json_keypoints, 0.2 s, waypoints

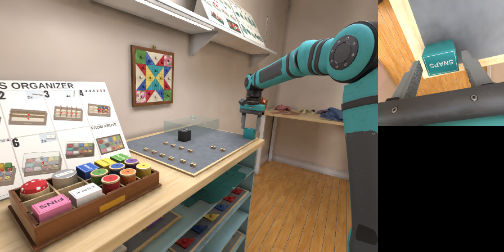R 339 -679 914, 0 0 -100, 92 -38 0, 64. Camera 365 355 1136, 27 -94 -22, -96 -28 4
{"arm": {"points": [338.6, -679.3, 1033.8, 300.2, -663.2, 913.8, 377.3, -695.4, 913.9]}}

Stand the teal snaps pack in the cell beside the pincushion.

{"arm": {"points": [338.5, -679.5, 1028.3, 300.2, -663.6, 908.2, 377.3, -695.8, 908.4]}}
